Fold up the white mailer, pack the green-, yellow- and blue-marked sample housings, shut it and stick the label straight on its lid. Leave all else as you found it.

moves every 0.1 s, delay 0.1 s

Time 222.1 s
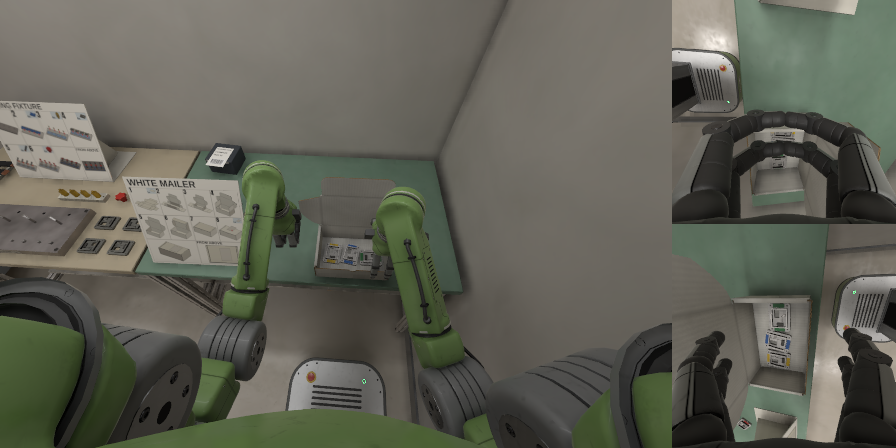C557 R531652329502597524494524403126t518426646i518574646m482575646r482426647e549621245 L468655341506599513501487599000t518507632i518495631m482494631r482506632e455624263 E504556

Lt501556515i500437515m500443516r500550517
Lt501551505i500449506m500444505r500553505
Lt501531496i500470497m500465496r500533497
Lt500515497i500484496r500521496
Lt500506498m500494498r500510497
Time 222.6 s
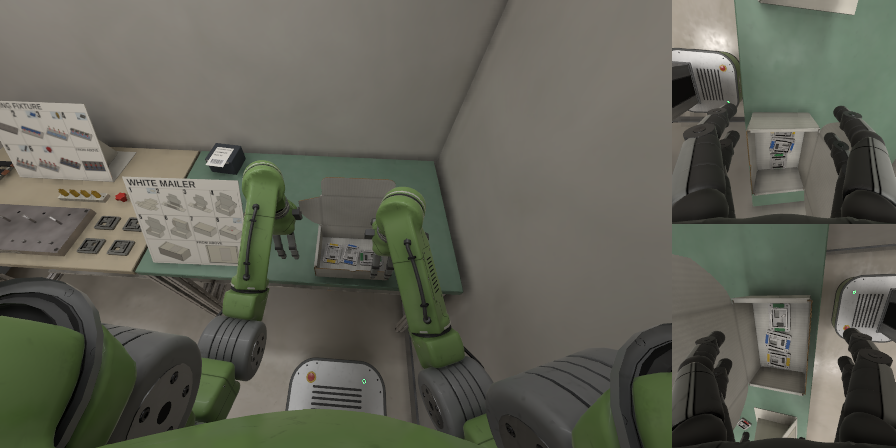C557 R531652329502597524494524403126t518426646i518574646m482575646r482426647e549621245 L468655341506599513501487599120t519570648i518434649m482430648r482567649e455624263 E504556

Lt500503499
Lt500499500i500499500m500500499r500501500
R501500498505500500500 L500501499500501500500t500491500i500506500m500507500r500494500
R501501498513500499500 L499503499499501499500t500487500i500512500m500512500r500488500
R501501497519500499500 L498504499498501499500t500489499m500512500
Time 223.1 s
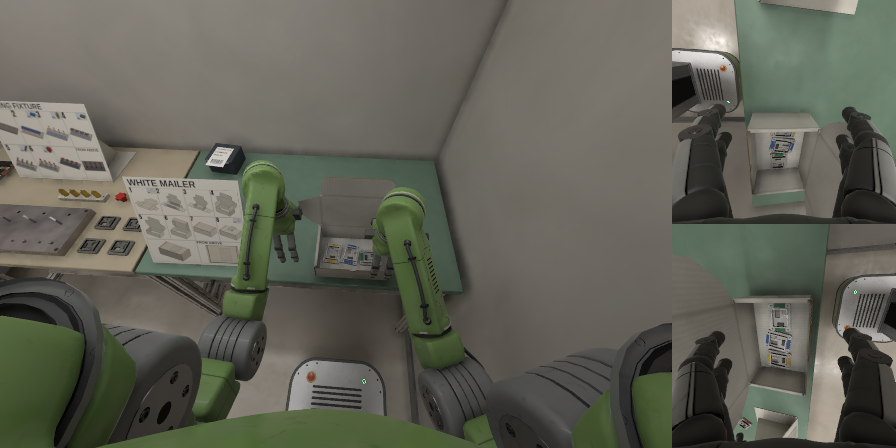C557 R531652329502596529494529404126t518426646i518574646m482574646r482426647e550624241 L468655341506599513502487599122t519568647i518430648m482431647r482570647e455624263 E504556

R502501497521500499500 L498504499498502499500t500493499i500509499m500511499r500490499
R502501496521500499500 L498504500499502499500t500495500i500510500m500511500r500489500
R502502497521500499500 L498504500499502499500t500495500i500511500m500512500r500489500
R502502498521500499500 L498504500499501499500t500495500i500511500m500513500r500488500
R502502498521500498500 L498504499498501499500t500493500i500511500m500511500r500489500
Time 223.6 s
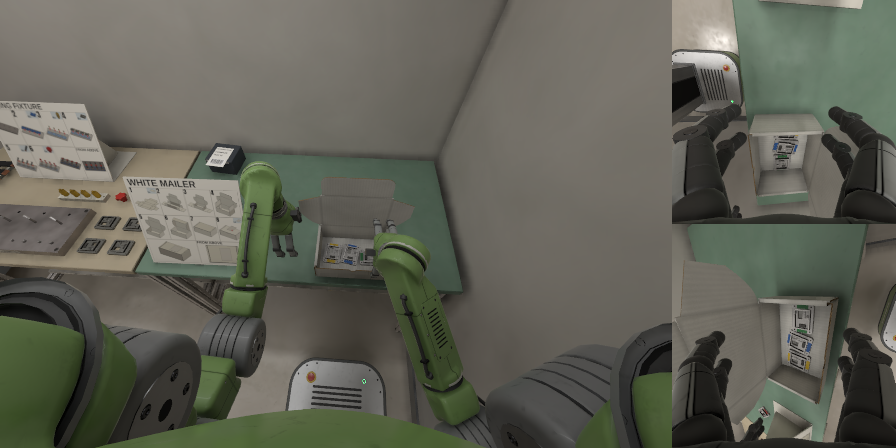C557 R532653329504579561495561421126t518426646i518574646m482574646r482426647e558631223 L467658342509599509505490599092t519556647i518447647m482450647r482552647e455624265 E504556

R501501498516500499500 Lt500492500i500510500m500505500r500496500
R500500498508500500500 L499501499t500492500i500504500m500503500r500495500
L500500499t500492500i500504500r500496500
Lt500501501i500504500m500505500r500495500
Lt500496500i500513499m500512499r500488499
